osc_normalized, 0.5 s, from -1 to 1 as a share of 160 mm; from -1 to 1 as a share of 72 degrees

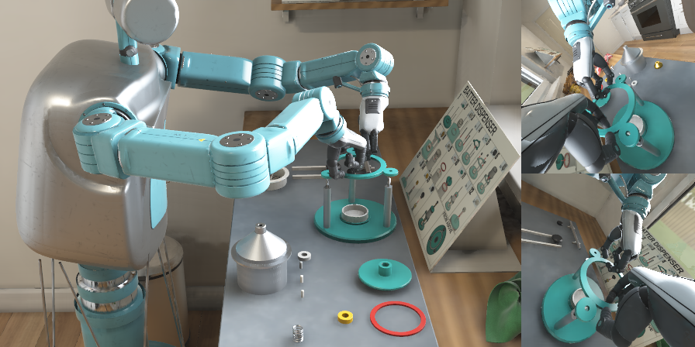R 569 -69 149, -1 0 -100, 81 58 -1, 3, tips 17 34 106, 18 59 108, 6 45 63. L 623 33 148, -1 1 -100, 5 100 1, 3, tips 18 -36 105, 19 -61 108, 6 -45 63. Base. Camera 437 -1473 865, -3 89 -45, 100 2 -3

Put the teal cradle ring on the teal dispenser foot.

[-0.014, 0.012, -0.122, 0.003, 0.006, -0.007, 1.00, 0.000, 0.000, 0.000, 0.000, 0.000, 0.000, 0.000, 0.000, 0.000, -0.002, 0.005, -0.117, 0.003, 0.007, -0.013, 1.00, 0.000, 0.000, 0.000, 0.000, 0.000, 0.000, 0.000, 0.000, 0.000, 0.000, 0.000, 0.000]
